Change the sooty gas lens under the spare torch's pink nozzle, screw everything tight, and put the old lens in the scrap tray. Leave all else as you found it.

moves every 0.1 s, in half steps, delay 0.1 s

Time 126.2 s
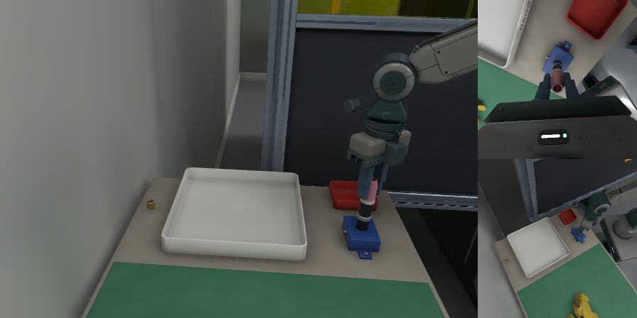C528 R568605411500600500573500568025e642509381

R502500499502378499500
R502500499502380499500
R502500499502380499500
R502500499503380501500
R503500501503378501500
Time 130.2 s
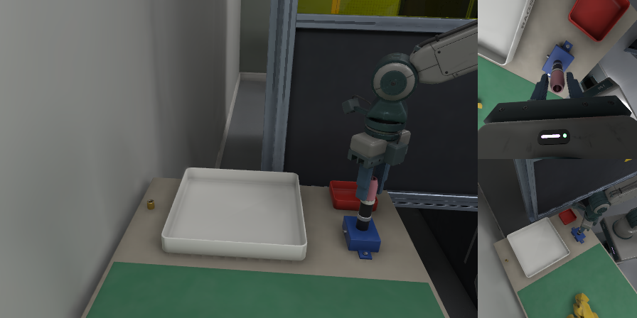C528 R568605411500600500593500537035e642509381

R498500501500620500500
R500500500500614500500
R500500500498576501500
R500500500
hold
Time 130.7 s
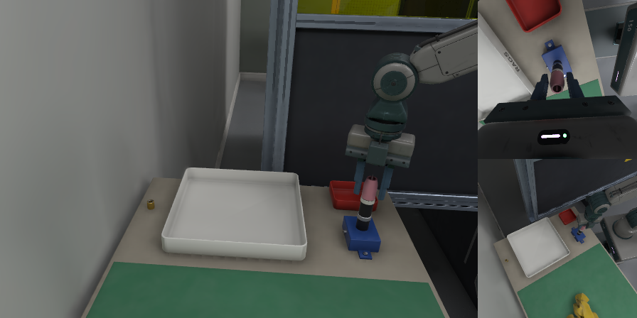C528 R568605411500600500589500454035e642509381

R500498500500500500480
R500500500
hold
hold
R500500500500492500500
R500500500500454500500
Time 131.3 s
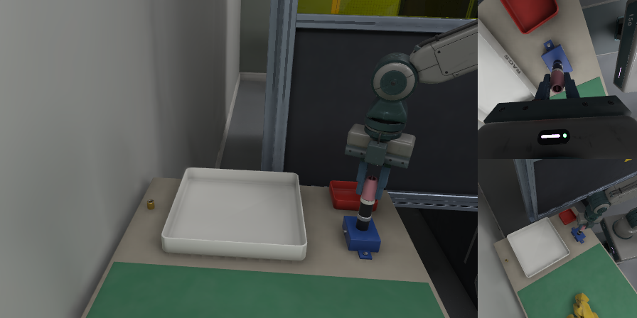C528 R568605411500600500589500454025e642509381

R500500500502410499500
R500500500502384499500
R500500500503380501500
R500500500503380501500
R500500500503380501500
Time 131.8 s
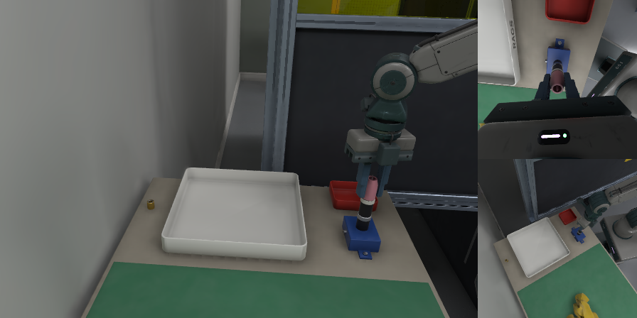C528 R568605411500600500594500533025e642509381

R500500500503380501500
R500500500503378501500
R500500500503378501500
R500500500503380501500
R500500500503380501500
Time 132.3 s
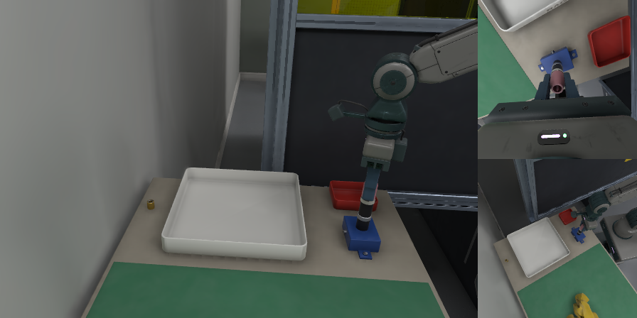C528 R568605411500600500509500600025e642509381

R500500500503380501500
R500500500503378501500
R500500500503378501500
R500500500503380501500
R500500500503380501500
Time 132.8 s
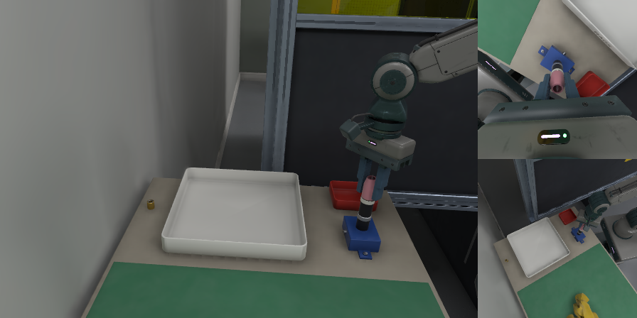C528 R568605411500600499418501558025e642509381

R500500500503380501500
R500500500503378501500
R500500500503380501500
R500500500503380501500
R500500500501380502500
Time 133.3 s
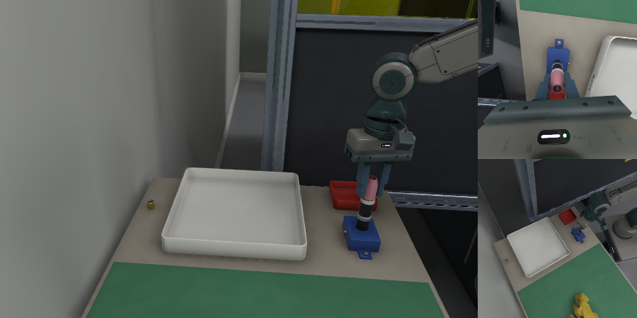C528 R568605411501600500409500459025e641509381

R500500500501386502500
R500500500501424502500
hold
hold
R500500500501500502500
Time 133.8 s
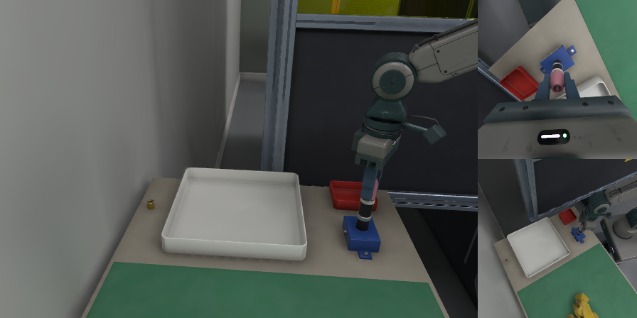C528 R568605411501600500443500418025e642509381

hold
R500500500501500502510
hold
hold
hold
R500500500500526500500
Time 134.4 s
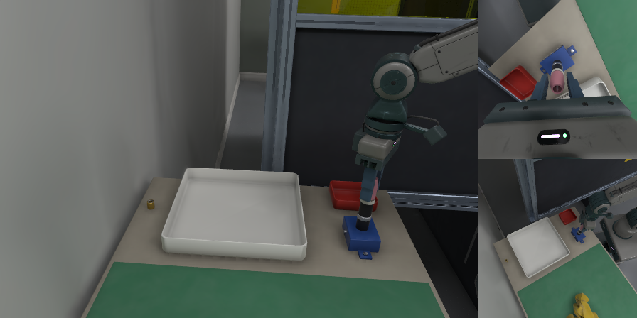C528 R568605411500600500443500418035e642509381

R500500500500570500500
R500500500498604501500
R501500502498618501500
R501498502500620500500
R500500500500620500500
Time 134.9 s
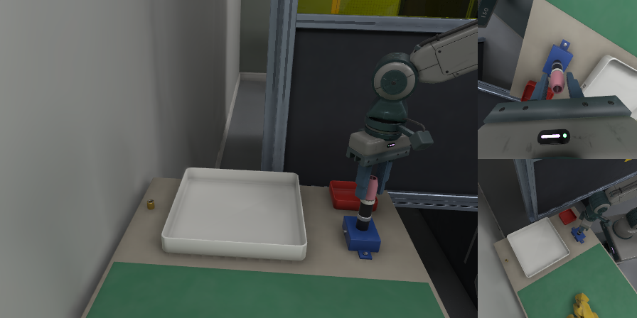C528 R568605411500600500403500475035e642509381

R499500498500620500500
R500500500498622501500
R500500500498622501500
R500500500498620501500
R500500500500620500500
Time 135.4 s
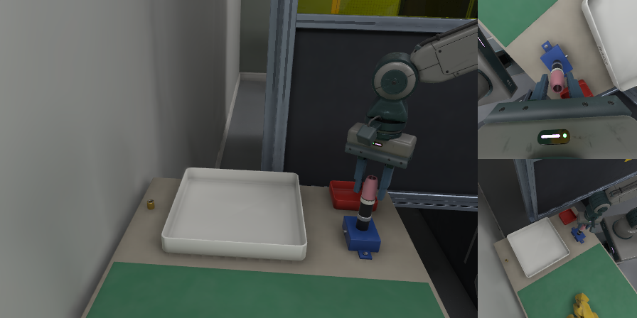C528 R568605411500600500437500578035e642509381

R500500500500620500500
R500500500498620501500
R500500500498620501500
R500500500498622501500
R500500500497622499500
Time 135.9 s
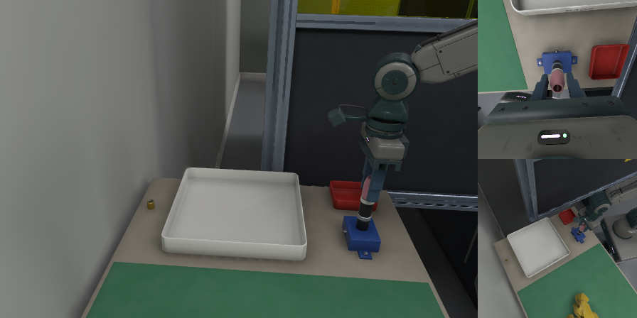C528 R568605411500600500525500597035e642509381

R500500500498620501500
R500500500500620500500
R500500500500620500500
R500500500498620501500
R501500502498620501500
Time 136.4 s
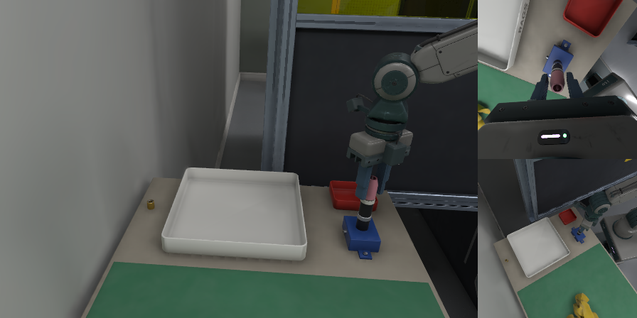C528 R568605411500600501596500527035e642509381

R500498500498620501500
R500498500498596501500
R500500500500552500500
R500500500500516500500
hold
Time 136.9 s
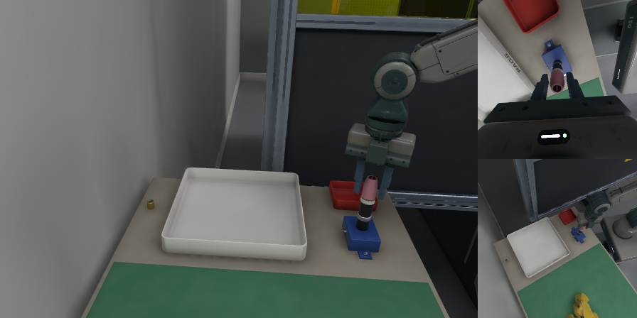C528 R568605411500600500589500454035e642509381

R500500500500500500480
hold
hold
hold
R500500500500474500500
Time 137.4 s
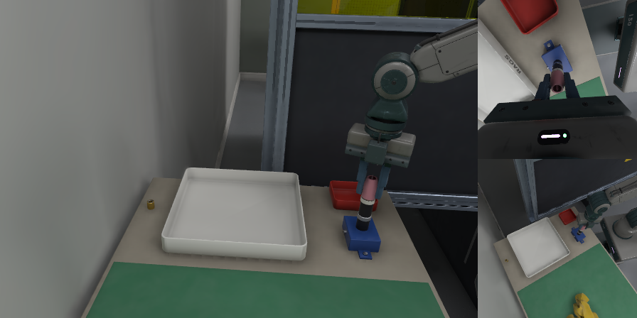C528 R568605411500600500589500454025e642509381

R500500500500430500500
R500500500500394500500
R500500500502382499500
R500500500502380499500
R500500500502380499500
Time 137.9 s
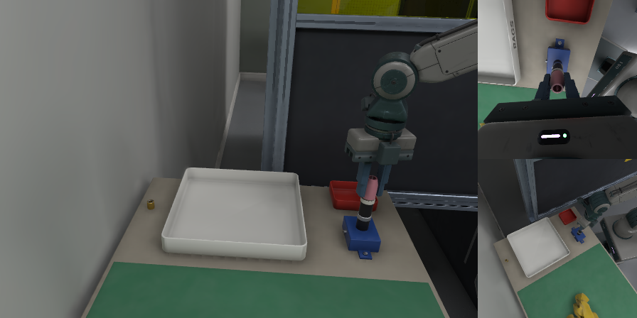C528 R568605411500600500594500533025e642509381

R500500500500380500500
R500500500502378499500
R500500500503378501500
R500500500502380499500
R500500500502380499500
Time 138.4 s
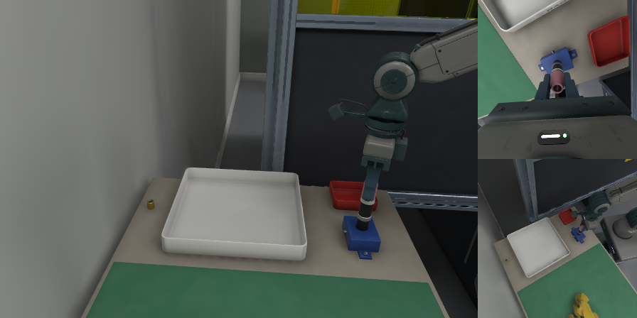C528 R568605411500600500519500598025e642509381

R500500500502380499500
R500500500502378499500
R500500500503378501500
R500500500503380501500
R500500500503380501500
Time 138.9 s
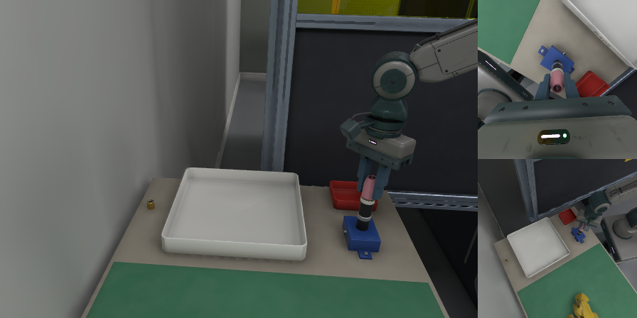C528 R568605411500600499425500566025e642509381

R500500500503380501500
R500500500503378501500
R500500500503380501500
R500500500503380501500
R500500500501380502500
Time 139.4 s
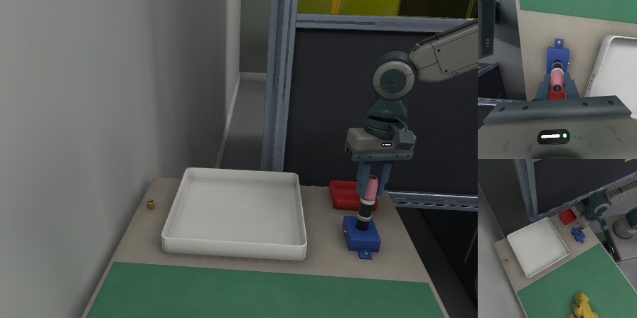C528 R568604411500600500405500469025e642509381

R500500500501378502500
R500500500501404502500
R500500500501448502500
hold
hold
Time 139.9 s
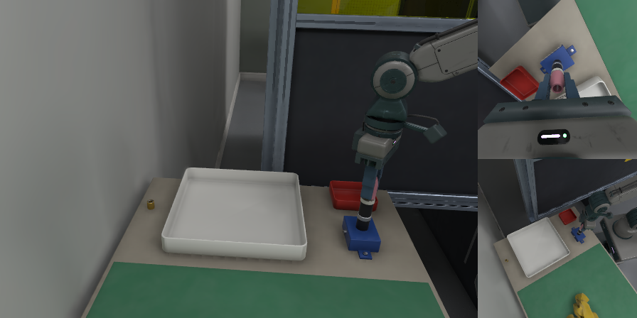C528 R568604411500600500443500418025e642509381

hold
R500500500501500502510
hold
hold
hold
R500500500500526500500
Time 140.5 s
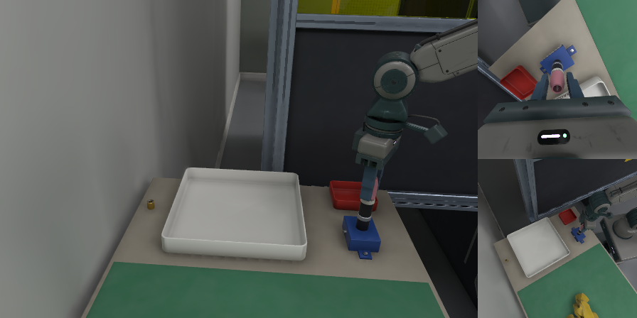C528 R568604411500600500443500418035e642509381

R500500500500570500500
R500500500498604501500
R500500500498618501500
R501500502498620501500
R500500500500622500500
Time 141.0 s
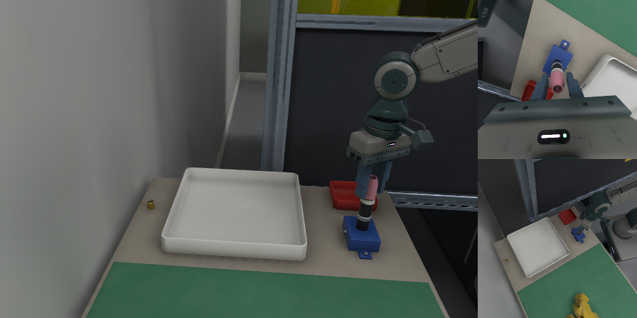C528 R568604411500600500403500475035e642509381

R500500500500622500500
R500500500500620500500
R501500502498620501500
R500500500498620501500
R500500500498620501500
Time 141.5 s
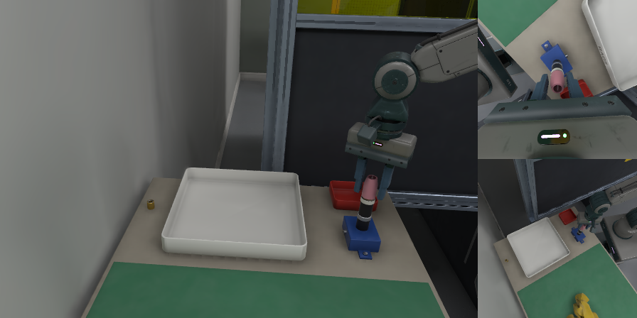C528 R568604411500600500429499571035e642509381

R500500500498620501500
R500500500498620501500
R500500500497622499500
R500500500497622499500
R500500500500620500500
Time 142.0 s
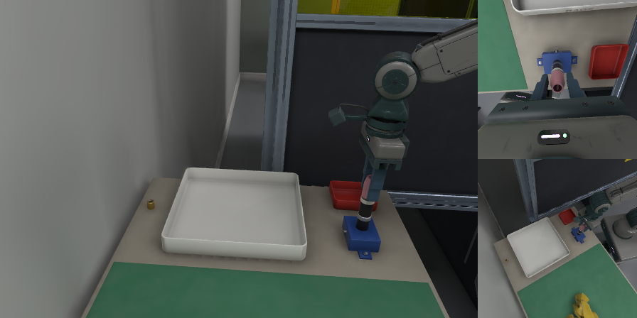C528 R568605411500600500536500593035e642509381

R500500500500620500500
R500500500498620501500
R500500500498620501500
R502498499498620501500
R500500500500620500500
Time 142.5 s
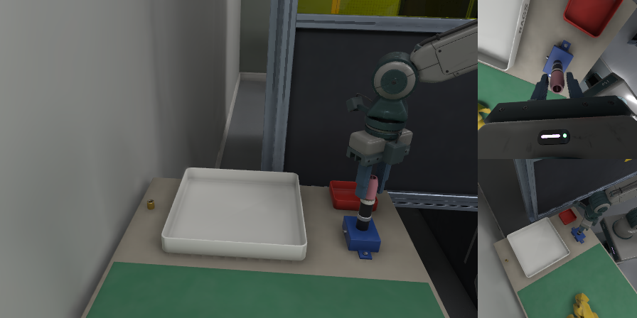C528 R568605411500600500596500527035e642509381

R500500500498622501500
R500500500498596501500
R500500500500552500500
hold
hold
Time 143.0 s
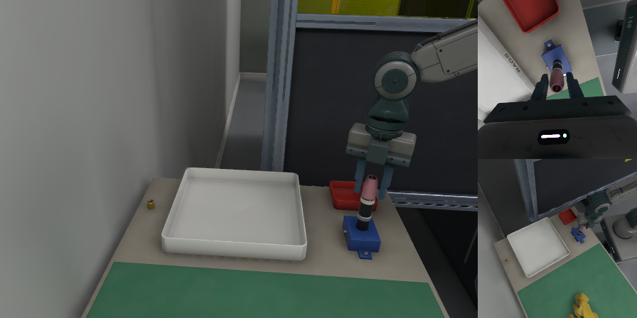C528 R568605411500600500589500454035e642509381

R500498500500500500480
hold
R500500500
hold
R500500500500474500500
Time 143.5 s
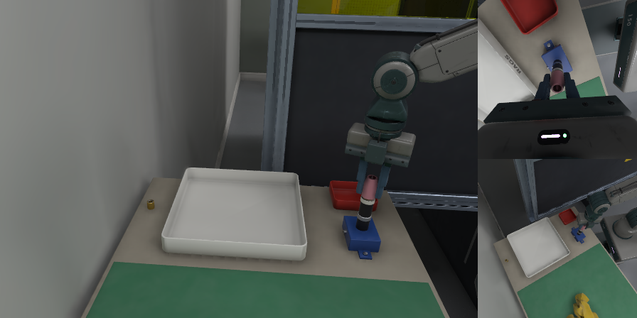C528 R568604411500600500589500454025e642509381

R500500500500430500500
R500500500500394500500
R500500500500382500500
R500500500500380500500
R500500500502380499500
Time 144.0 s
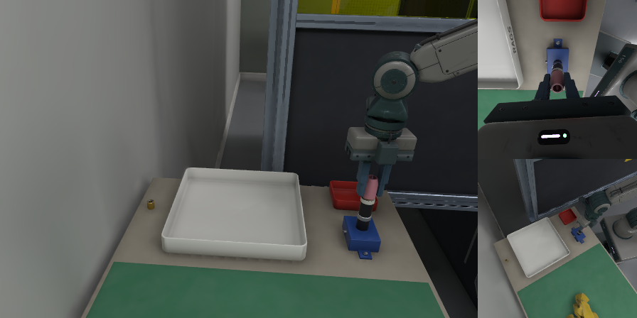C528 R568604411500600500597500523025e642509381

R500500500502378499500
R500500500502378499500
R500500500502380499500
R500500500503380501500
R500500500503380501500
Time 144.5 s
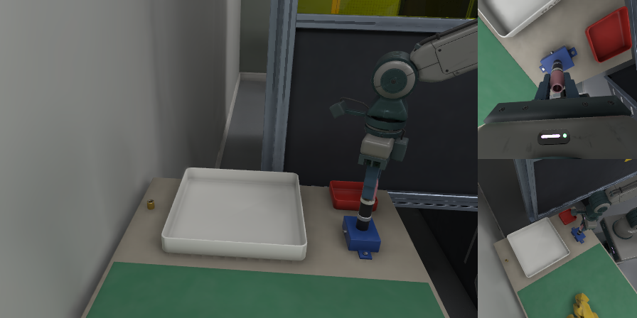C528 R568604411500600499530500596025e642509381

R500500500503378501500
R500500500503378501500
R500500500503380501500
R500500500503380501500
R500500500503380501500
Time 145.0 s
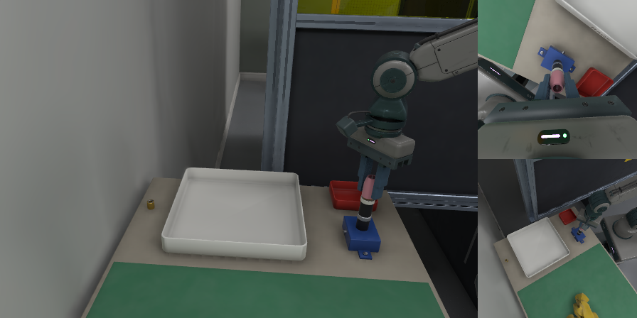C528 R568604411500600499433501574025e642509381

R500500500503378501500
R500500500503378501500
R500500500502380503500
R500498500501380502500
R500496500501380502500
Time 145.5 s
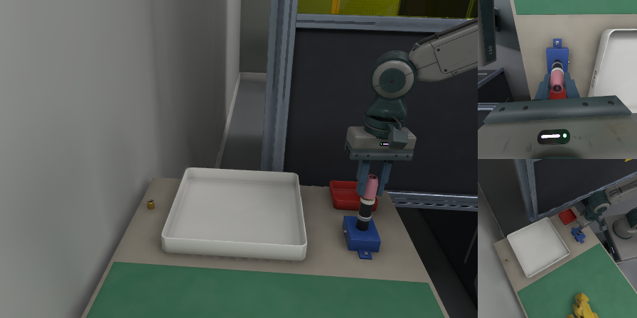C528 R568604411501600500402501479025e642509381

R500496500501378502500
R500496500501404502500
R500496500500448500500
hold
hold
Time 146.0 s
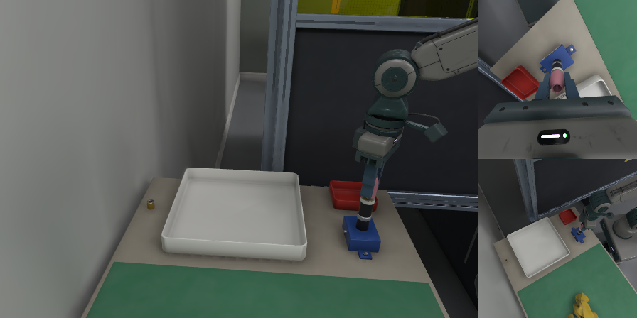C528 R568603411500600500443500418025e643509381

hold
R500480500500528500500
R500458500500556500500
R500434500501584502500
R499428498500600500500
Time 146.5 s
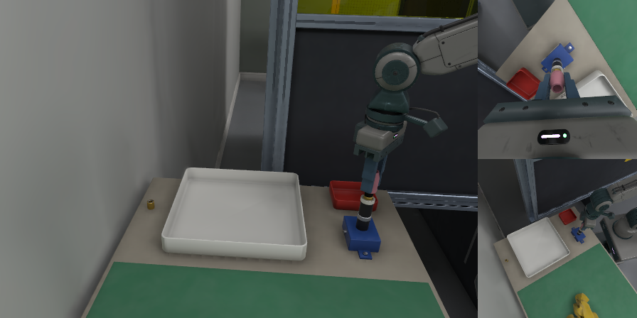C528 R568598411500600500425500434025e645509380

R489436491498610501500
R476460480497612499500
R462502470499612498500
R455536466499614498500
R452556462498614501500
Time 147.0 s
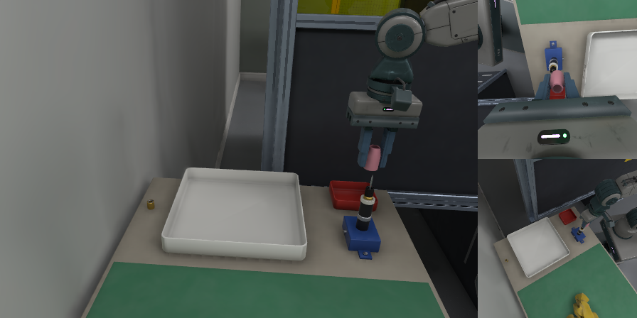C528 R563589407500600500403500522025e642509380

R454560464499614503500
R457564466498612501500
R460568469498612501500e446512498
R468572474498614501500
R474574476500614500500
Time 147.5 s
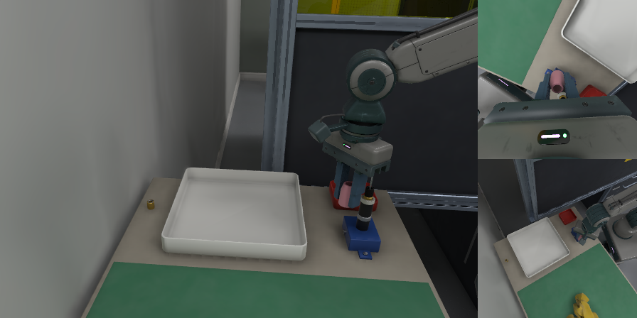C528 R551607397500600500473500596025e629511381

R480576485500614500500
R483578490498610501500
R490568492499594503500
R496552498498572501500
R499528498500542500500
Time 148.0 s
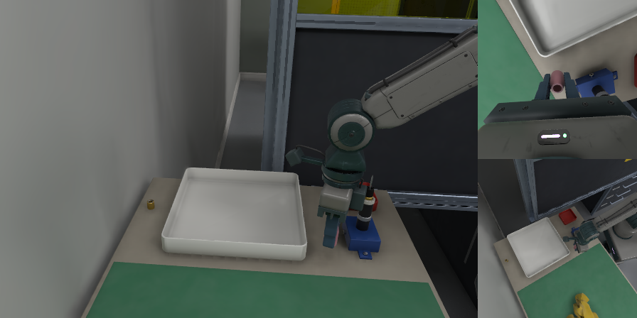C528 R547623395500600500551500586025e618515380

R500510500
hold
hold
hold
R500514500
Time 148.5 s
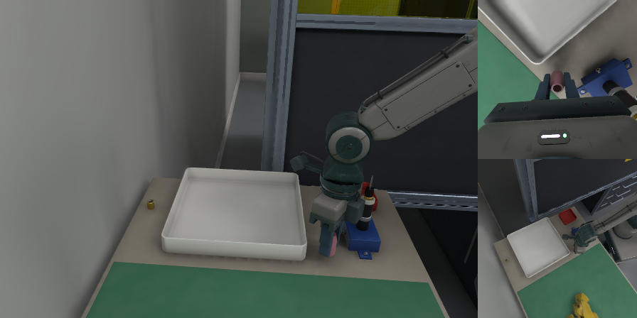C528 R547626395500600500561500579025e617515380

R500528500
R500532500
R500520500
R500508500
R500504500500500500519
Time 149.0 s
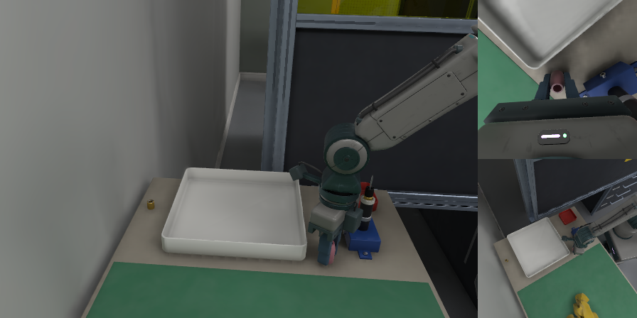C528 R547631395500600500561500579025e614517380

hold
hold
hold
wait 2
R500466500498532501500
R500432500498564501488
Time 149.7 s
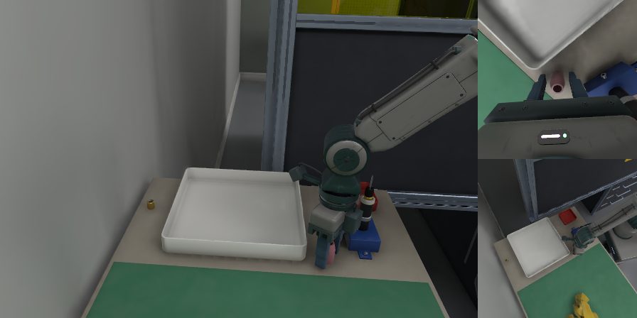C528 R547630395500600500566500575044e615516380

R500400500500592500500
R503392501500604500500
R504386502500612500500
R509384506498614501500
R522392519498614501500
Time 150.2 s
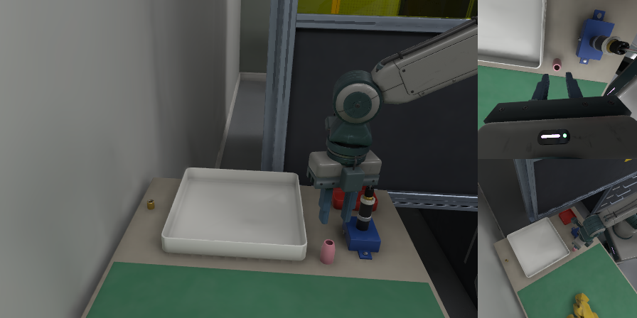C528 R548600395499600500599501487032e628512377

R540404533499614498500
R564428551499612498500
R575458560500612500500
R578500561500614500500
R565536552500612500500
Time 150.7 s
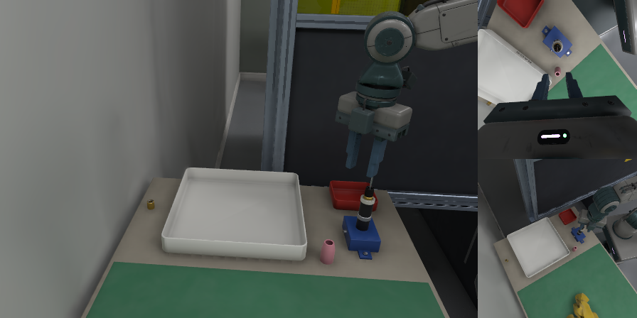C528 R563588407499600500553501415032e644509379

R539566532499602498500
R513576513500586500500
R501566502500564500500
R499546498500544500500
R500522500500522500500
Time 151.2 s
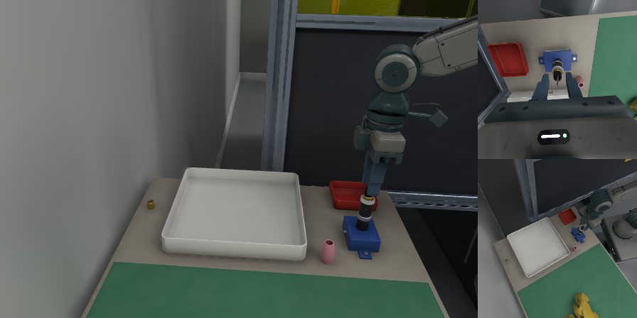C528 R568603411500600500488500401032e642509380

R500508500500508500468
R500500500
hold
hold
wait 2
R500498500500454500500
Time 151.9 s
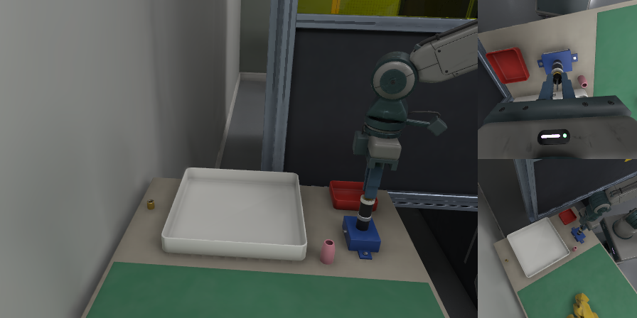C528 R568604411500600500486500401015e641509380

R500498500500406500500
R500498500500380500500
R500498500500380500500
R500498500500380500500
R500498500501380502500
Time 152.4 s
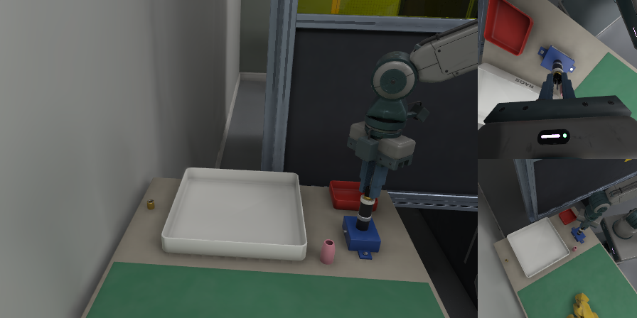C528 R568604411500600500569500428015e642509380

R500498500503380501500
R500498500502378499500
R500498500502378499500
R500498500500380500500
R500498500500380500500
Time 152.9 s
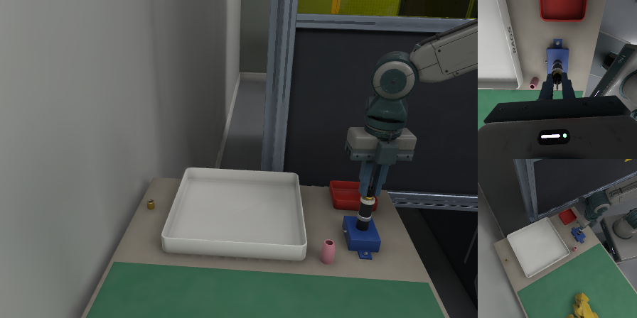C528 R568604411500600500594500533015e642509380

R500498500502380499500
R500498500503380501500
R500498500502380499500
R500498500502378499500
R502498499502378499500
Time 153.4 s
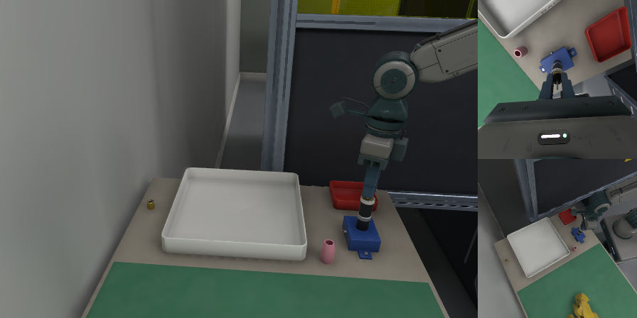C528 R568604411500600500529500596015e642509380

R500498500500380500500
R500498500502380499500
R500498500503380501500
R501498502503378501500
R501498502502380499500
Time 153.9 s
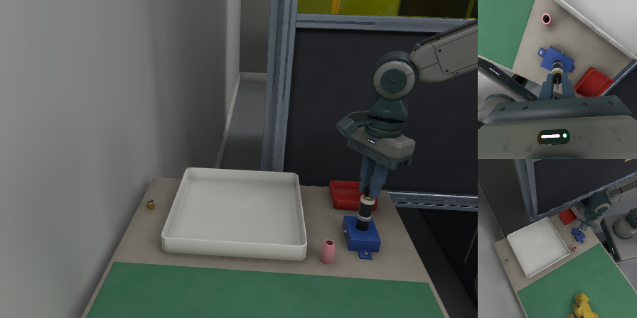C528 R568604411500600500432500574015e642509380

R501498502502380499500
R500498500502380499500
R500498500501378502500
R500498500501378502500
R500498500502380499500
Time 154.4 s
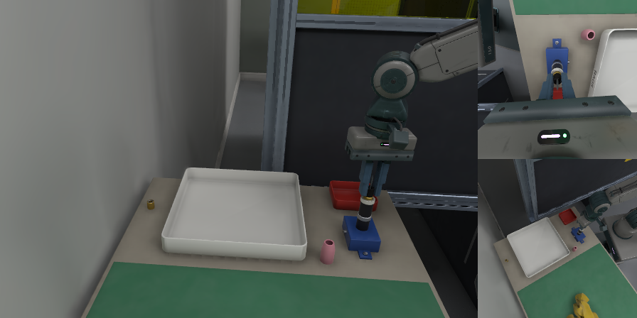C528 R568604411500600500402500478015e642509381

R500498500502380499500
R500498500501388502500
R500498500501426502500
R500498500500468500510
hold
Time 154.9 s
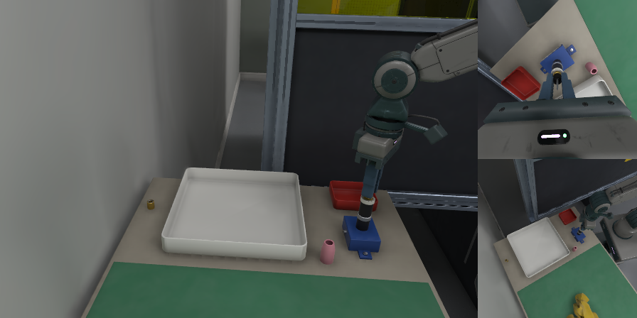C528 R568604411500600500443500418020e642509381

hold
hold
R500500500500508500500
R500500500500546500500
R500500500500590500500
